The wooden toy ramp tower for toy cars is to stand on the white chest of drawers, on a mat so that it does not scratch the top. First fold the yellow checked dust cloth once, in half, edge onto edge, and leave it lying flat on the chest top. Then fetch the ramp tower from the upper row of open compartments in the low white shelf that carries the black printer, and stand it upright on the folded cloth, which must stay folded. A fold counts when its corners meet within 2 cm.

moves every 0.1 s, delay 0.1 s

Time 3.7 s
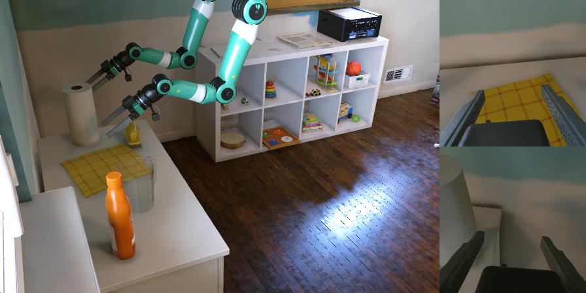C530 R359676674423554466460500592080e461657718 L399676582423554466460500592080e501657627

hold
R500498500 L500498500
R500491500e500491500 L500491500e500491500
R500482500e500482500 L500482500e500482500
R500472500e500474500 L500472500e500474500
R500467500e500472500 L500466500e500472500
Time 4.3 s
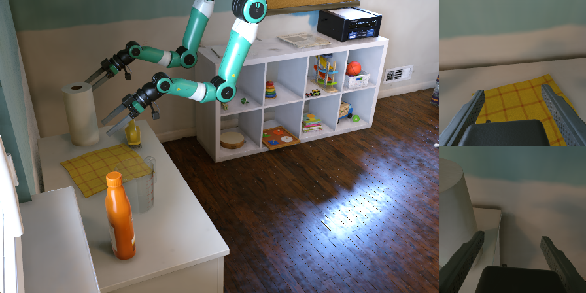C530 R359673674423554466460500592080e461655718 L399674582423554466460500592080e501655627

R500467500e499470500 L500467500e499471500
R500468500e500471500 L500469500e500471500
R500470500e500471500 L500470500e500471500
R500473500e500471500 L500473500e500471500
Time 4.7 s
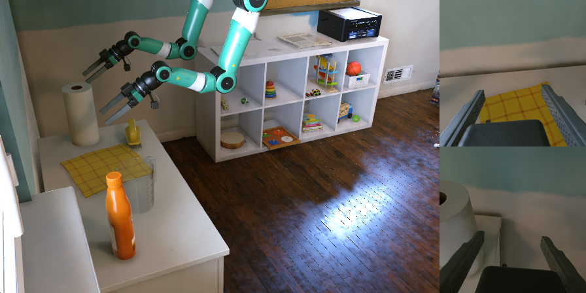C530 R359663674423554466460500592080e461645718 L399663582423554466460500592080e500645627

R500480500e501474500 L500480500e501474500
hold
hold
hold
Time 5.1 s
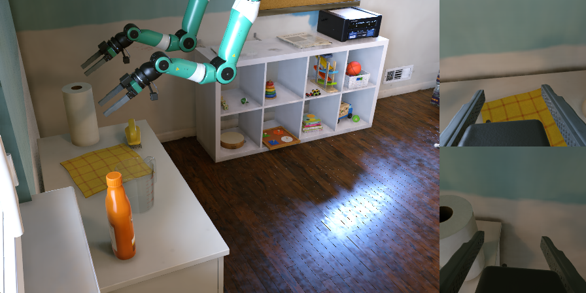C530 R359656674423554466460500592080e461637718 L399656582423554466460500592080e501637627

hold
hold
B504505493
B514514479
B525525463
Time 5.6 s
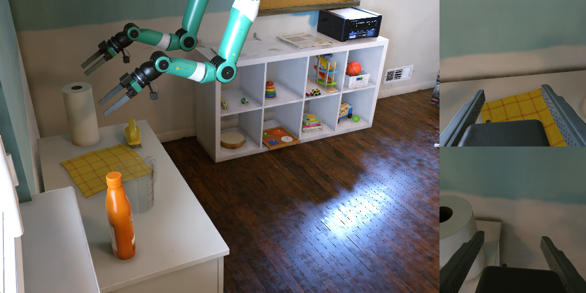C530 R359656674422554467461500592080e461636718 L398656582423554467461500592080e500636626

B535533450
B540538442
B541539440
B538536444
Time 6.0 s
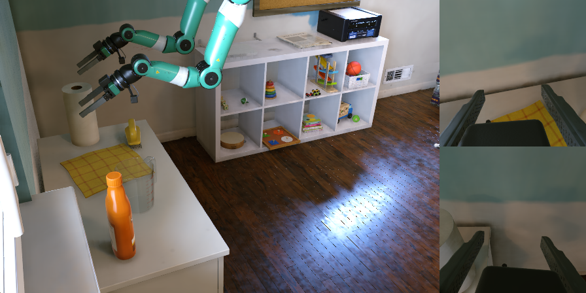C530 R351656677419554478473500596080e459636706 L377656581419554478474500596080e485636610

B531530453
B522520467
B510509485
hold
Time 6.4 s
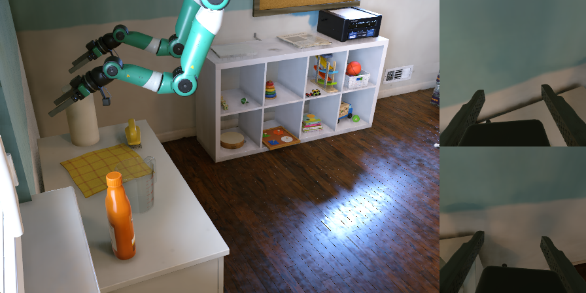C530 R344656681416554490488500599080e454636694 L355656582416554490488500599080e466636595

hold
hold
hold
hold
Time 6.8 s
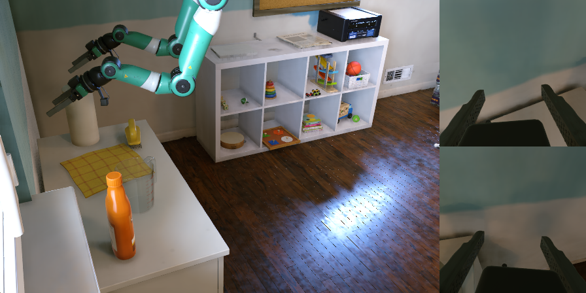C530 R344656682416554490488500599080e455636695 L356656582416554490488500599080e466636596

R498489492499499507500 L507501504500500502500
R497478483498497514497 L515503507501499504497
R501470471496495520500 L521505507501498506500
R507469462496493521500 L523506504501497507495
